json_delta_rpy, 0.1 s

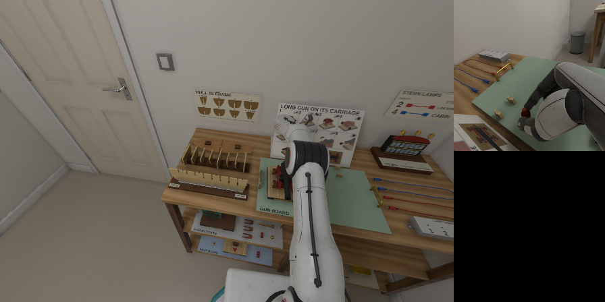R 703 -234 843, 18 -68 -71, -97 -25 0, 6, tips 22 47 177, 22 85 178, 9 63 95, -14 59 85, -30 57 77. Base. Camera 24 167 1538, 71 9 -70, 13 -99 0

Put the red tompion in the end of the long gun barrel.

{"arm": {"position": {"x": -2.8, "y": 2.2, "z": 11.7}, "rotation": {"roll": 1.1, "pitch": 0.7, "yaw": 1.0}, "grip": 0.00}}
